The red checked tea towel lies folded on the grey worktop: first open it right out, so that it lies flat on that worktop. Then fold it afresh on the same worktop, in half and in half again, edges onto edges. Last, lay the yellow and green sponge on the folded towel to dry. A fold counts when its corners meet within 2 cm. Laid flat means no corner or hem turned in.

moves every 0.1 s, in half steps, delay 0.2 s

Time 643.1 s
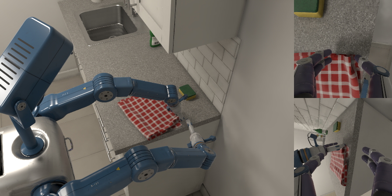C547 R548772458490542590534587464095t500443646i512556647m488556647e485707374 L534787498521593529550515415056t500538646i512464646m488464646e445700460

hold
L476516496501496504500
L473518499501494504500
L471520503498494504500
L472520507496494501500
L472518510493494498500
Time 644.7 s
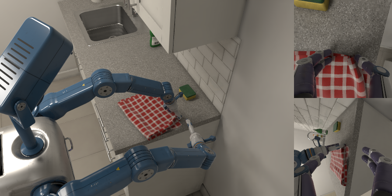C547 R548772458490542590534587464095t500443646i512556647m488556647e485707374 L531791503525594522555505417056t500538646i512464646m488464646e443699465

Lt500515499
hold
Lt500515499m500499501
Lt500509500
Lt500506500
Lt500505500
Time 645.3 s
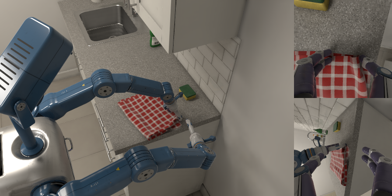C547 R548772458490542590534587464095t500443646i512556647m488556647e485707374 L531791503525594522555506417071t500552645i512464646m488464646e443699465

Lt500505500
hold
Lt500504500
Lt500504500
Lt500504500
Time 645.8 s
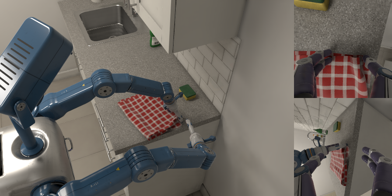C547 R548772458490542590534587464095t500443646i512556647m488556647e485707374 L531791503524594523555506417079t500561645i512464646m488465646e443699465

Lt500504500
L488504494
L488492494
L489476496
L489462496
L486460496
L485476494
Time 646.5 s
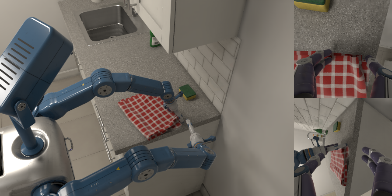C547 R548772458490542590534587464095t500443646i512556647m488556647e485707374 L531787503525594522555505417084t500565645i512464646m488463647e442697465

L485494494498502501500
hold
hold
L489504496
hold
